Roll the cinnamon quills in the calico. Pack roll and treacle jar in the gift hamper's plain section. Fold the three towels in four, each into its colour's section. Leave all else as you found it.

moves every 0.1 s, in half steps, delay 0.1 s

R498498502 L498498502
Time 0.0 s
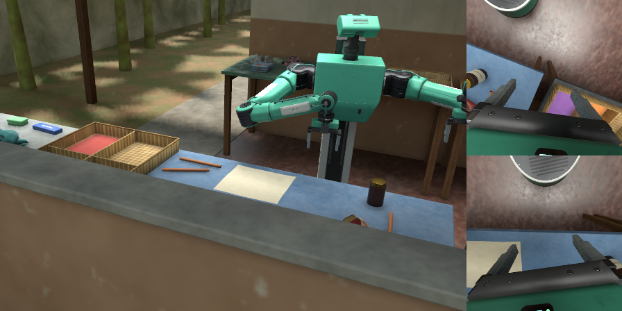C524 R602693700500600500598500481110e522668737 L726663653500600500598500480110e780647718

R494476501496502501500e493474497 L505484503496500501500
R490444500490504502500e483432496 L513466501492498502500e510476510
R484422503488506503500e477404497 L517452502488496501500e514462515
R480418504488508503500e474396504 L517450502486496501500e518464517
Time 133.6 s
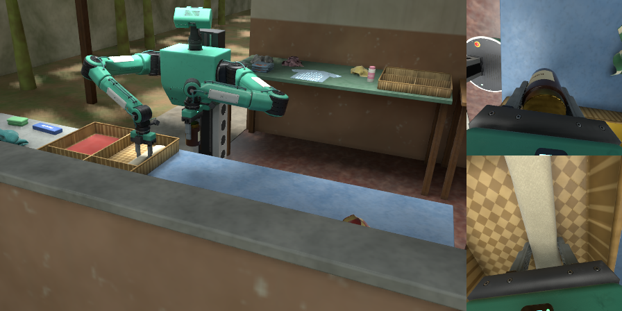C524 R402722727500600500592500460051e337630782 L460686710500600500460500408063e550649722

hold
hold
hold
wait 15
R498498502500500500517
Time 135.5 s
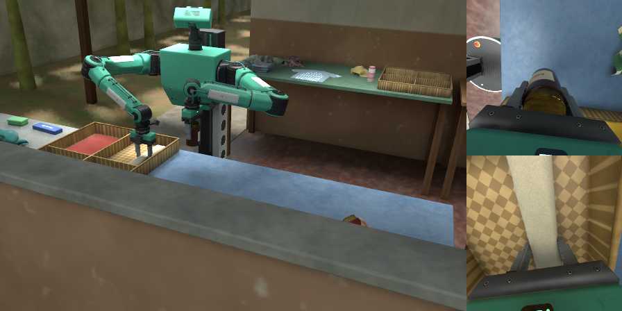C524 R402722727500600500592500460051e337630782 L460686710500600500460500408063e550649722

hold
hold
hold
hold
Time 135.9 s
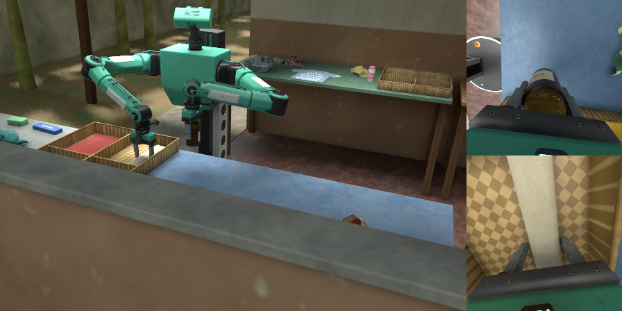C524 R402722727500600500592500460068e337630782 L460686710500600500460500408063e550649722

hold
R501480504
R501462504500500500505
R500454502
R501454506500500500497
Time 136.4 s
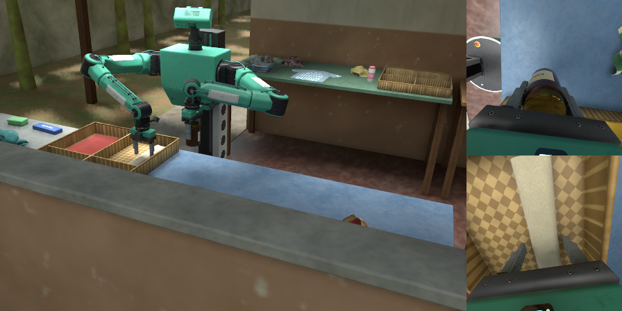C524 R402716727500600500592500460073e336627783 L460686710500600500460500408063e550649722

R501452522
R498448539e484466520
R496446546e481462525
R496444546e481466527
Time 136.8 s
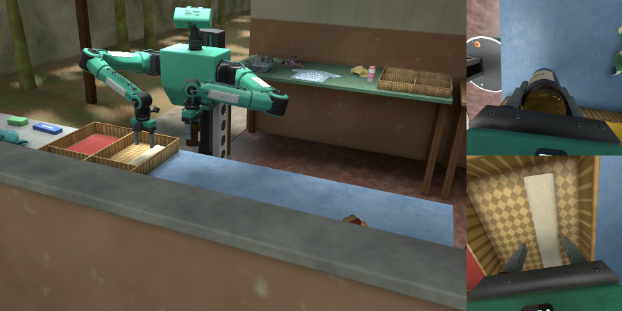C524 R402705733500600500592500460070e333619788 L460686710500600500460500408063e550649722

R495446544e481470527
R493446544e480470529
R486448548e475472534
R476452552e468476542
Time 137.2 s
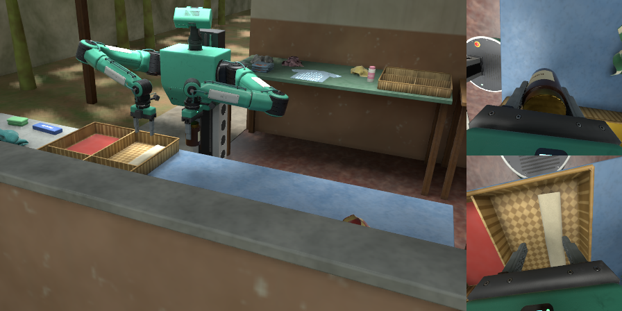C524 R400693743500600500592500460070e328612795 L460686710500600500460500408063e550649722

R473452553e467476546
R471450555e467476548
R473452555e468480550
R472454549e472482549
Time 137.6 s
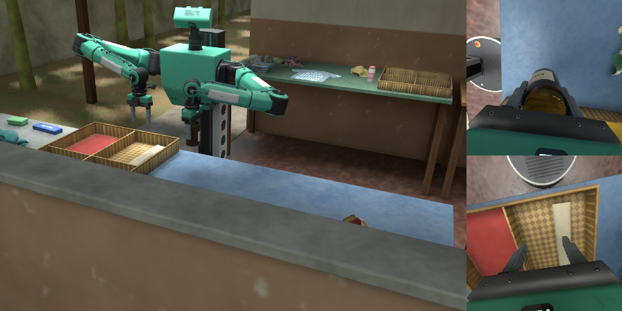C524 R394683754500600500592500460070e320606806 L460686710500600500460500408063e550649722

R482472532
R494490511
hold
hold
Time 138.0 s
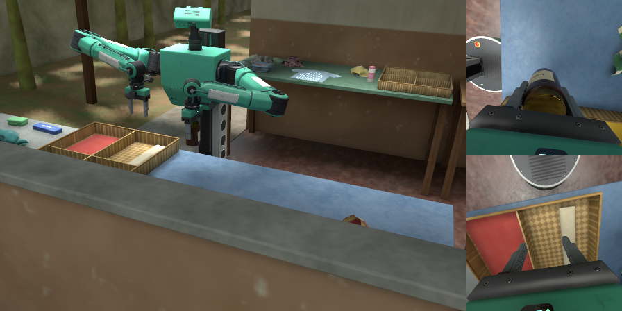C524 R392680758500600500592500460070e318604811 L460686710500600500460500408063e550649722

R475494518500496500500 L470496515
R450488533500490500500 L443496529
R439488538500488500500 L430494534
R441490537500488500500 L429494530
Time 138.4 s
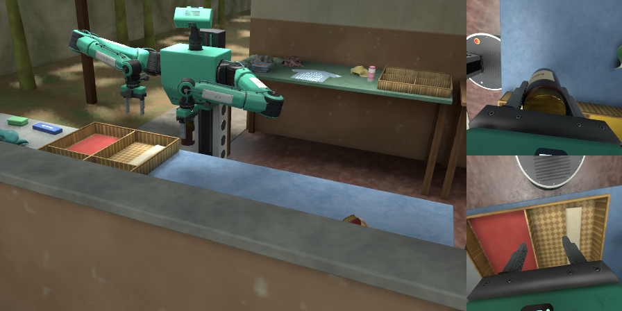C524 R384678763500600500594500466070e312606820 L450686714500600500460500409063e541650719

R444488537500490500500e466510563 L432496525
R444488535500490500500e469510566 L434496525
R442488535500488500500e471514566 L433496529
R441488537500488500500 L431498529
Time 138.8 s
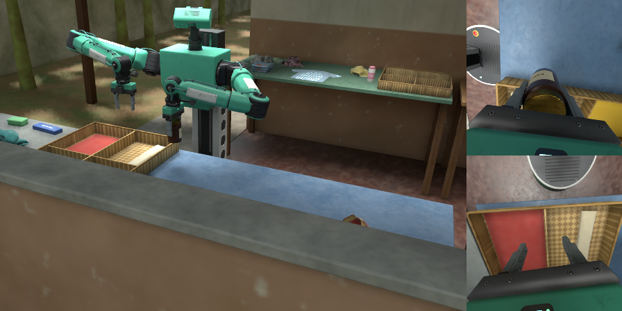C524 R371676771501600500597499474070e305609835 L435686720501600500460500408063e526650715

R440486535500490502500 L431498529
R440486535502490502500 L432498527e427492493
R442486535502488500500 L432496527e429470495
R444488533500488500500 L434492527e434466498
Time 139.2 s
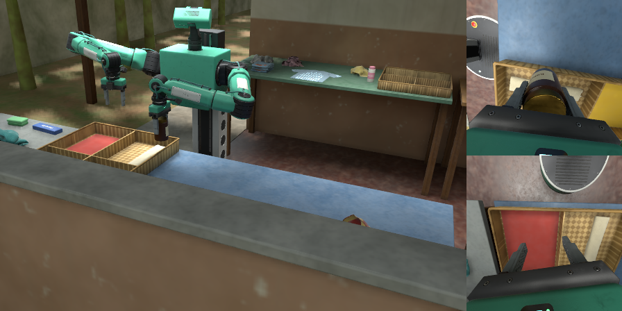C524 R357673778501600501598499482070e299614851 L420686725501600500460500408063e510647713

R451490531500488502500 L438494524e437482501
R462494531500488502500 L442502523e435496504
R467496528500486500500e495524544 L443506522e440504505
R465492528500486500500 L443502521e441502509
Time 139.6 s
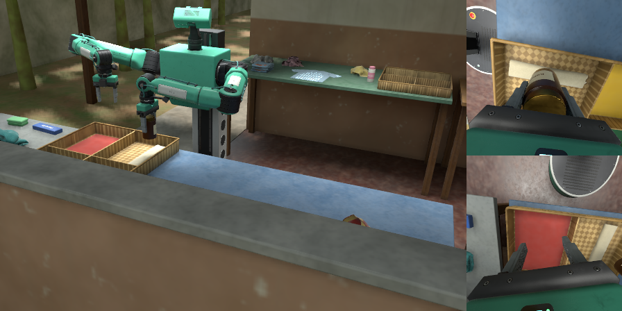C524 R347672785501600501600499492070e297619863 L406687730501600500460500408063e496646714

R465492528500486502500e496516540 L443500521e441500511
R468496530500486502500e498528537 L445506522e441502511
R465494528500488500500 L443506521
R464490524500488500500 L439498521
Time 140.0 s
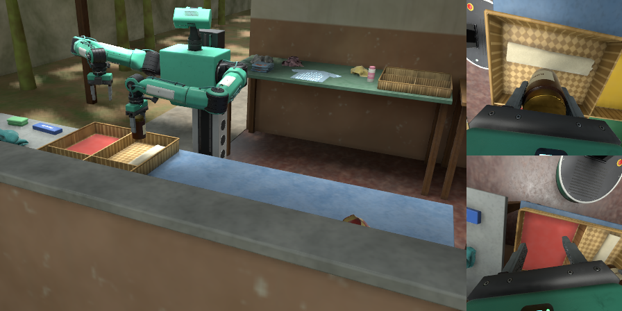C524 R339671790501600500600499503070e297623873 L392689735501600500460500408063e483645717

R465494528500486502500 L442502525
R469494525500486502500 L447506522
R483494516 L468524513
L489542506
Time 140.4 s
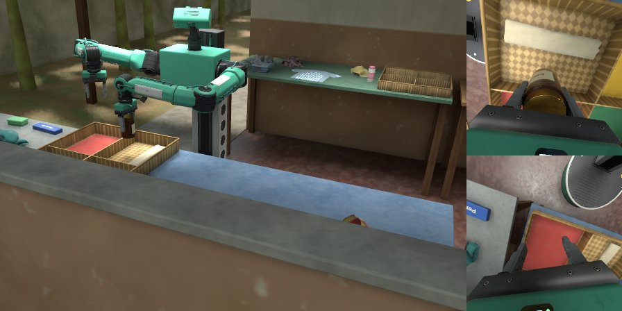C524 R332670795500600500599500511070e297628880 L381692739501600500460500408063e472647720

L500552502
L502552502e498524502
L500546502
L502538500
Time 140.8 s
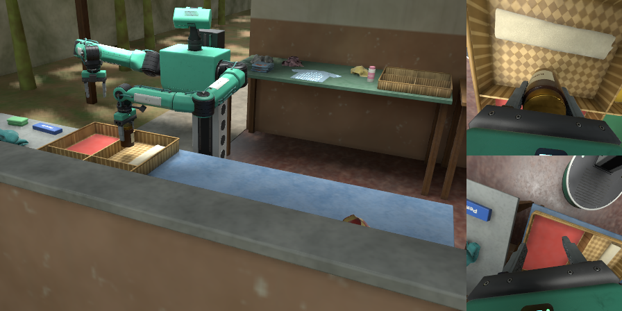C524 R332670795500600501599500511070e297628880 L381704739500600500460500408063e472653721

L502536502
R502498502 L504536501
L502520502
L502502502
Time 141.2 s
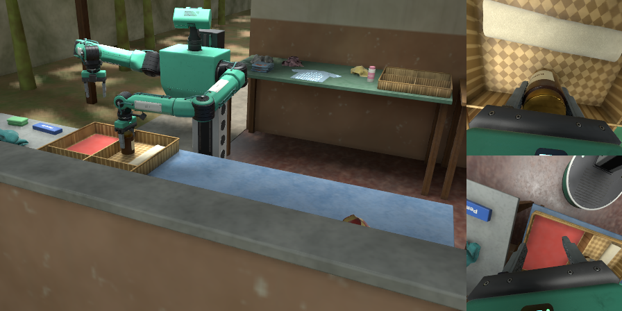C524 R332670795500600501599500511070e297628880 L380712739500600500460500409063e472657721

hold
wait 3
R504498501 L504496499
R506496499 L506496499
R506496499
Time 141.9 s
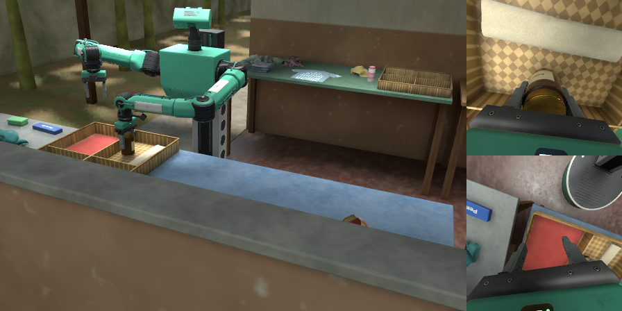C524 R332670795500600501599500511070e297628880 L381712739500600500460500408063e472657721

hold
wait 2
L502496502
L502498502
L502500502
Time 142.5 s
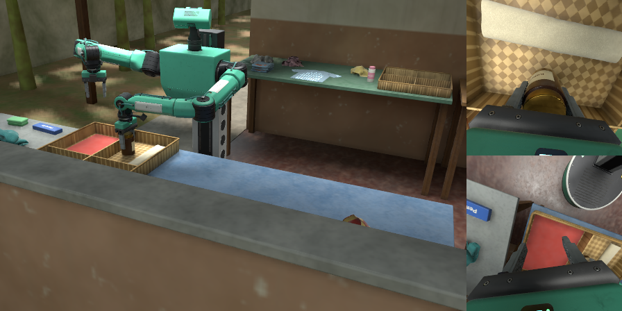C524 R333670795500600501599500511070e297628879 L381712739500600500460500408063e472657721

L502502500
L500502500
L500502502
L502502502
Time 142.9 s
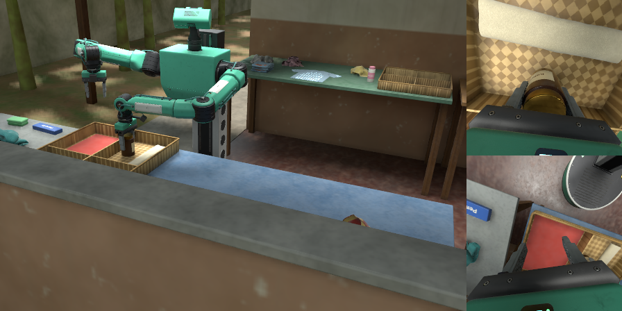C524 R333670795500600501599500511070e297628879 L381713739500600500460500408063e472658721

L502502500
L502500500
L500500500
L500500500500498502500
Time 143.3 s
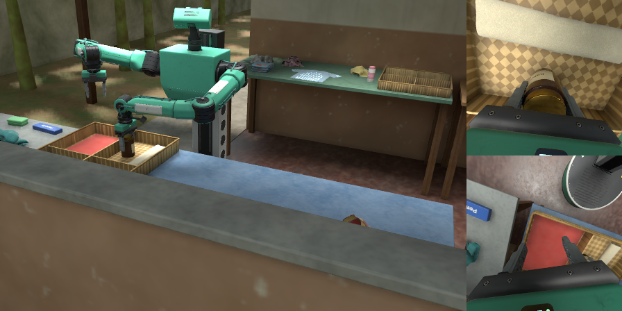C524 R333670795500600501599500511070e297627879 L380714739500600500460500408063e472659722

L502496502500500500500
hold
hold
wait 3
L502498502500498500526
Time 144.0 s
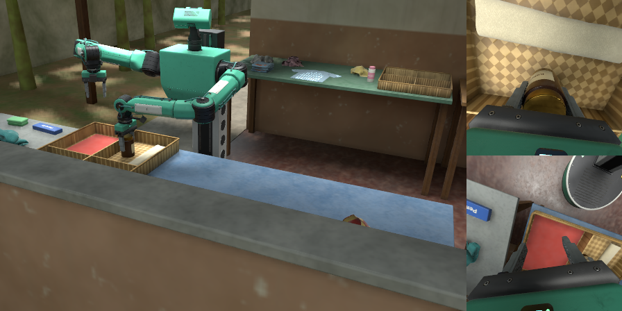C524 R333670795500600501599500511070e297628879 L380714739500600500460500408063e472659722

hold
hold
hold
hold
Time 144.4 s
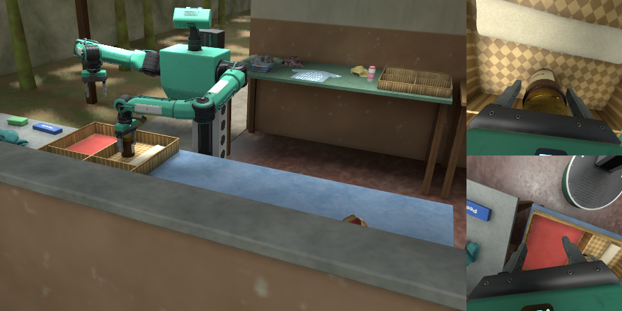C524 R333670795500600501599500511070e297627879 L380714739500600500460500408089e472659722

hold
L502470502
L502440502
L504428501
L504428499500502500500
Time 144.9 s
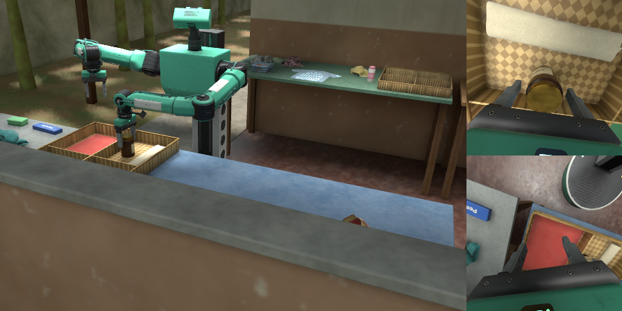C524 R333670795500600501599500511070e297627879 L381705739500600500460500408089e472654721

L502428498
L506430499
L520434489500496502500e515464493
Re500500498 L536438476500490500500
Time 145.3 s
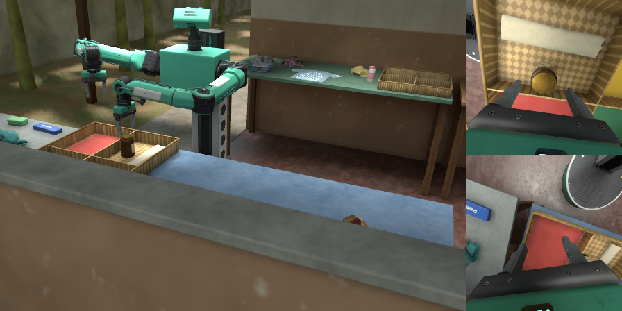C524 R332670795500600501599500511070e297627879 L382690737500600500461500408089e473646720

L543444470500488500500e534470487
L539452473500490500500
L523464485500494500500
hold
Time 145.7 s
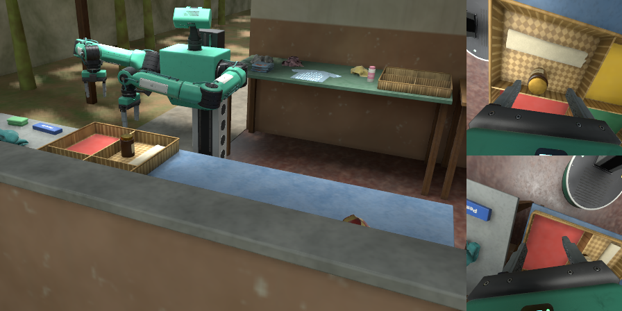C524 R333670795500600501599500511070e297627879 L389679732500600500468500405089e480641717

L502498502
hold
R505498497500500500504 L506498499500498500503
R513498473498498500500 L517496486499490504500
